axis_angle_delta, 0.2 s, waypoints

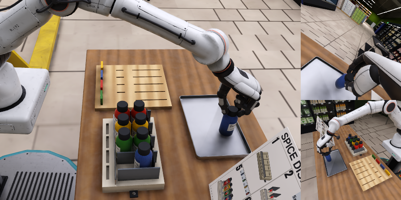R 860 -65 953, 0 0 -100, 100 9 0, 26, tips 22 43 176, 33 91 178, 8 90 177, -14 58 84, -30 58 76. Base. Camera 534 -839 1644, 5 76 -65, 100 -1 6

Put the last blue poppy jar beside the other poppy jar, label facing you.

position: 0.1 0.0 4.0; gripper: 1.1; thumb: 0.1 1.9 -0.5; index: -0.1 -0.8 -0.2; middle: 0.0 -1.0 -0.4; ring: -0.1 0.3 -0.5; little: 0.0 0.1 -0.4
base: 0.0 0.0 0.0
